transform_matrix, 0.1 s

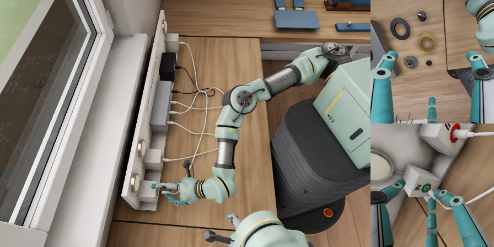R 708 -17 775, 70 -34 -63, -57 27 -78, 46, tips 0 -68 146, 12 5 150, -10 5 149. L 561 244 991, 0 0 -100, 0 -100 0, 142, tips 0 82 147, 71 -41 147, -71 -41 147. Base. Camera 684 254 1690, -11 -50 -86, -96 29 -4
right matrix: -0.433 -0.567 0.701 0.708 -0.901 0.269 -0.340 -0.017 0.004 -0.779 -0.627 0.775; gripper: 0.046; thumb: 0.000 -0.068 0.146; index: 0.012 0.005 0.150; middle: -0.010 0.005 0.149
left matrix: 1.000 0.000 -0.002 0.561 0.000 -1.000 -0.001 0.244 -0.002 0.001 -1.000 0.991; gripper: 0.142; thumb: 0.000 0.082 0.147; index: 0.071 -0.041 0.147; middle: -0.071 -0.041 0.147
base: 0.000 0.000 0.000

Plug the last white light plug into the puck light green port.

right matrix: -0.433 -0.567 0.701 0.708 -0.901 0.268 -0.340 -0.017 0.004 -0.779 -0.627 0.775; gripper: 0.031; thumb: 0.000 -0.067 0.146; index: 0.007 0.004 0.147; middle: -0.006 0.004 0.147
left matrix: 1.000 0.000 -0.002 0.561 0.000 -1.000 0.000 0.244 -0.002 0.000 -1.000 0.991
